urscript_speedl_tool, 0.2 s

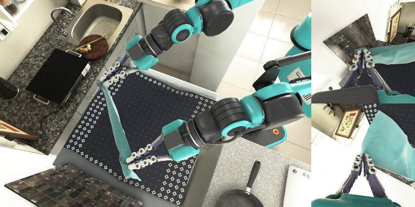R -177 518 283, -83 44 -35, 50 27 -83, 3. L -83 514 42, -84 44 -32, -35 0 94, 3. Camera 2041, -6 93 36, 100 6 0

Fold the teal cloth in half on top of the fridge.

speedl(in_tool([0.000, 0.000, 0.000, 0.00, 0.00, 0.00]), a=5) # right
rq_move(255) # right
speedl(in_tool([0.000, 0.000, 0.000, 0.00, 0.00, 0.00]), a=5) # left
rq_move(255) # left
